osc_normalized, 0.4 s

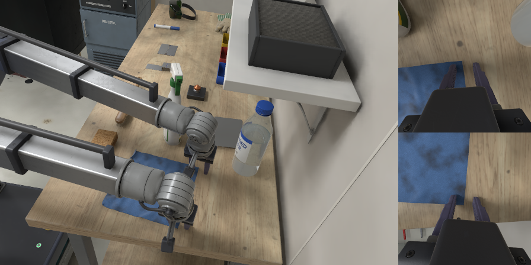R 817 -197 17, 4 29 -95, 99 -15 0, 31. L 846 -8 17, 5 29 -96, 99 -15 1, 31. Camera 837 -596 714, -1 73 -68, 99 12 12

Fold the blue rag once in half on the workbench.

[-0.001, 0.006, -0.014, -0.074, 0.010, 0.001, 0.23, -0.003, 0.004, -0.010, -0.063, 0.013, 0.000, 0.22]
